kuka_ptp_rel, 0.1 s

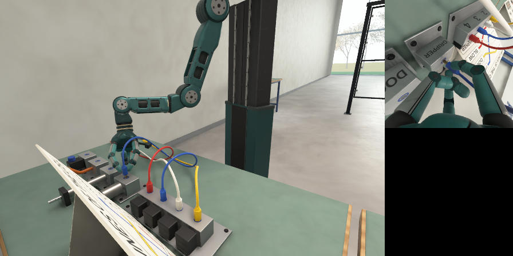R joints 6 14 80 20 -92 -81, 495 118 76, 20 84 -50, 14 49 86, 20, tips 0 29 104, 12 7 152, -11 6 152. Torso joints 807. Base. Camera 540 733 387, -41 -86 -30, -89 44 -4

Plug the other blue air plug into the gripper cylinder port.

PTP_REL {A1 -0.07, A2 0.04, A3 -0.59, A4 -0.01, A5 0.54, A6 -0.12}
GRIP(5.0)
